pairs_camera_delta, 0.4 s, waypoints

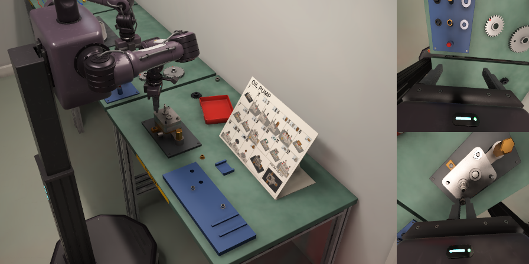R -180 -110 1958, 0 77 63, -9 63 -77, 12. L -315 -326 2110, 1 77 63, 87 -32 38, 98. Base. Camera 1256, 0 -77 -63

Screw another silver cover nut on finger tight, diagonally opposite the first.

R: position x=+1 y=+5 z=+6 rotation rx=-0.2 ry=+0.0 rz=+0.0 grip=-12 | L: position x=+0 y=+0 z=+0 rotation rx=+0.1 ry=+0.0 rz=+0.0 | base forward=+0 left=+0 turn_left=+0.0
